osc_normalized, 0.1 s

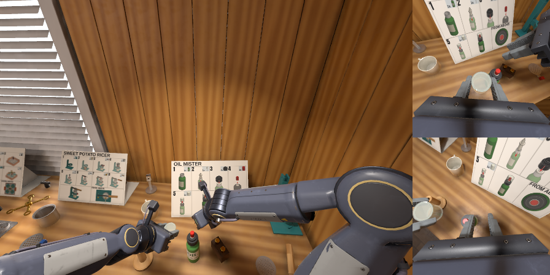R 429 -199 218, 51 7 -86, 18 -98 3, 30. L 433 -74 221, 41 -57 -71, -81 -58 0, 42. Base. Camera 55 -40 779, 80 -38 -46, -43 -90 0

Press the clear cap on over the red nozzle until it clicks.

[0.025, -0.112, 0.017, 0.020, -0.072, -0.091, 0.46, 0.000, 0.000, 0.000, 0.000, 0.000, 0.000, 0.46, 0.000, 0.000, 0.000]
